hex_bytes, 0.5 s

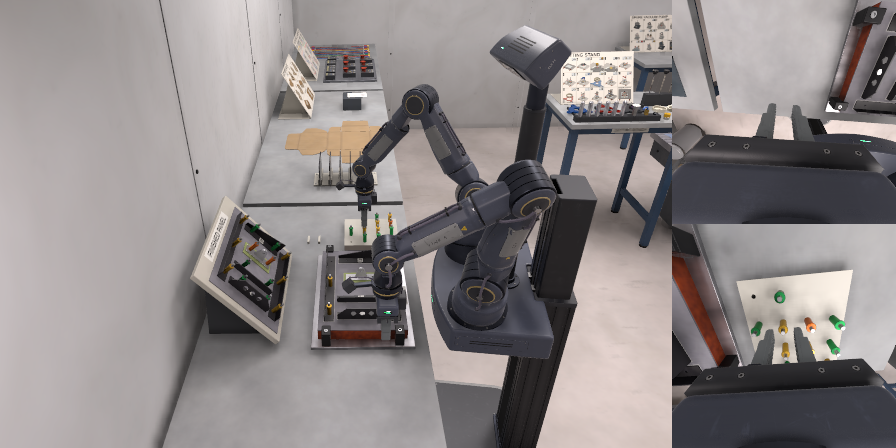R 75 1032 1634, 0 100 0, 2 0 100, 28. L 93 892 920, 0 100 0, 2 0 100, 22. Base. Camera 1966, -2 54 84, 100 3 0

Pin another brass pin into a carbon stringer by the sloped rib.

7F27F7936800800800BF8800800800800800800CBC800800800
